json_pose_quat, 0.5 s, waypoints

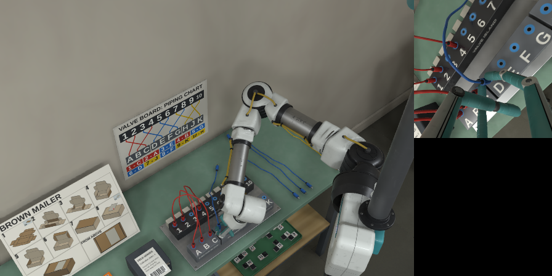R 434 -121 87, 44 -23 -87, -78 39 -49, 38, tips 0 54 154, 11 3 200, -11 4 200. Base. Camera 153 752 1565, 23 -63 -74, -95 -32 -2
{"arm": {"position": [0.434, -0.121, 0.087], "rotation": [0.131, -0.508, 0.823, -0.218], "gripper": 0.038, "thumb": [0.000, 0.054, 0.154], "index": [0.011, 0.003, 0.200], "middle": [-0.011, 0.004, 0.200]}, "base": [0.000, 0.000, 0.000]}

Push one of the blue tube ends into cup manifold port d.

{"arm": {"position": [0.437, -0.123, 0.083], "rotation": [0.183, -0.492, 0.812, -0.253], "gripper": 0.023, "thumb": [0.000, 0.053, 0.154], "index": [0.002, 0.001, 0.197], "middle": [-0.003, 0.004, 0.198]}}
